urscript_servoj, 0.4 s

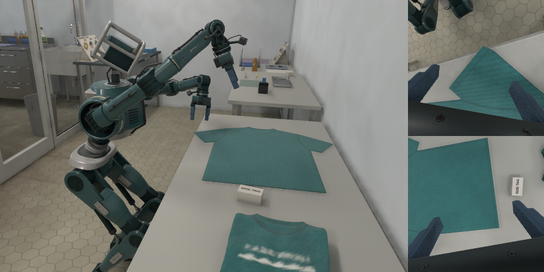R joints 126 16 -82 45 91 -104 26, 586 -160 1204, 42 3 -91, 9 -100 0, 110. L joints 63 71 -47 115 103 -100 11, 377 293 892, -4 -27 -96, 55 80 -25, 110. Torso joints 256. Base. Camera 652 -1398 1468, -13 92 -37, 99 16 3
servoj([2.1957, 0.2738, -1.4281, 0.7811, 1.5956, -1.8210, 0.4479]) # right
rq_move(0) # right
servoj([1.1046, 1.2448, -0.8201, 2.0076, 1.8029, -1.7520, 0.1857]) # left
rq_move(0) # left
set_torso([0.256])
set_base([0.000, 0.000, 0.0000])

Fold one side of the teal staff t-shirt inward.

servoj([1.4105, 1.1474, -1.1787, 1.9859, 1.7783, -1.7010, 0.0839]) # left
